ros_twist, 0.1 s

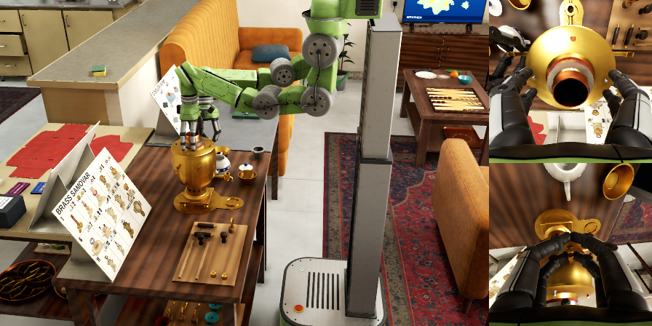R 538 -11 207, -10 32 -94, -99 0 10, 0, tips 18 -5 146, 18 6 146, -18 9 147, -18 -9 147. L 571 107 278, 0 0 -100, -1 100 0, 115, tips 19 66 147, 18 -66 147, -18 -65 147, -18 65 147. Base. Camera 106 1730 1111, 14 -86 -49, -99 -15 -2

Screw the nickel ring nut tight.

right_twist: {linear: {x: 0.000, y: 0.000, z: 0.000}, angular: {x: 0.00, y: 0.00, z: -0.06}}
right_gripper: {position: 0.000}
right_thumb: {thumb_x: 0.000, thumb_y: 0.000, thumb_z: 0.000}
right_index: {index_x: 0.000, index_y: 0.000, index_z: 0.000}
right_middle: {middle_x: 0.000, middle_y: 0.000, middle_z: 0.000}
right_ring: {ring_x: 0.000, ring_y: 0.000, ring_z: 0.000}
left_twist: {linear: {x: 0.000, y: -0.001, z: -0.020}, angular: {x: 0.00, y: 0.00, z: 0.00}}
left_gripper: {position: 0.116}
left_thumb: {thumb_x: 0.000, thumb_y: 0.000, thumb_z: 0.000}
left_index: {index_x: 0.000, index_y: 0.000, index_z: 0.000}
left_middle: {middle_x: 0.000, middle_y: 0.000, middle_z: 0.000}
left_ring: {ring_x: 0.000, ring_y: 0.000, ring_z: 0.000}
cmd_vel: {linear: {x: 0.000, y: 0.000}, angular: {z: 0.00}}
